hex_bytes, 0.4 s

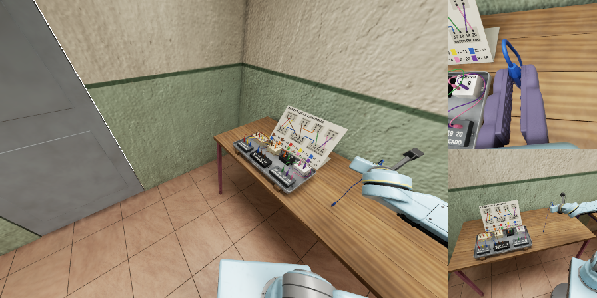R 537 385 349, 68 35 65, 69 0 -72, 9. Base. Camera 747, 0 65 76, 100 0 0

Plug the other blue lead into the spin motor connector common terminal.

6E46E38BA8098037FCFFC800800800
